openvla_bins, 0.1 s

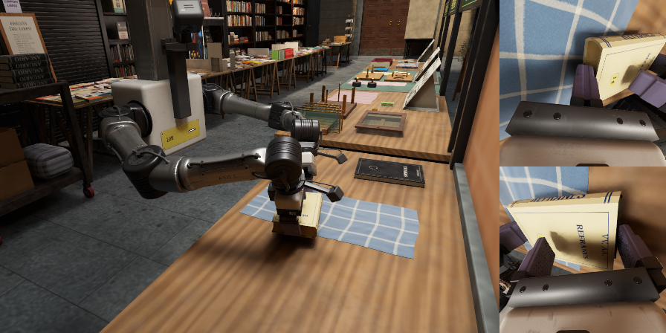R 108 108 757, 23 70 68, -23 71 -66, 94. L 153 71 880, -2 99 -15, -33 -15 -93, 0. Camera 472, -3 -92 -40

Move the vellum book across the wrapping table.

133 127 132 128 131 129 254 134 127 132 128 131 129 0
